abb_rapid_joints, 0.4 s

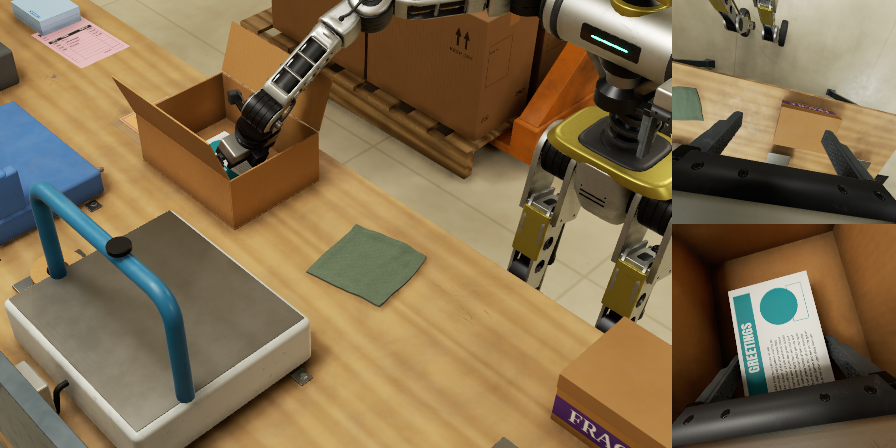R joints 86 42 -122 48 -98 67 104, 541 -521 30, 0 -47 -88, -100 0 0, 110. L joints 134 62 -98 110 121 -111 53, 340 276 375, 0 0 -100, 0 100 0, 110. Torso joints 470. Camera 1447 731 1234, -51 -54 -66, -73 69 0
T_ROB_R: MoveAbsJ [86.0,42.2,-121.6,47.9,-98.2,67.1,104.3], vmax, fine, tool0;
T_ROB_R: g_MoveTo 109.8;
T_ROB_L: MoveAbsJ [133.8,62.1,-98.2,110.2,120.7,-111.0,52.6], vmax, fine, tool0;
T_ROB_L: g_MoveTo 110.0;
Set_torso [470.3];

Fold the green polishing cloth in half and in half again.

T_ROB_R: MoveAbsJ [88.9,43.6,-121.6,50.6,-98.7,69.4,104.4], vmax, fine, tool0;
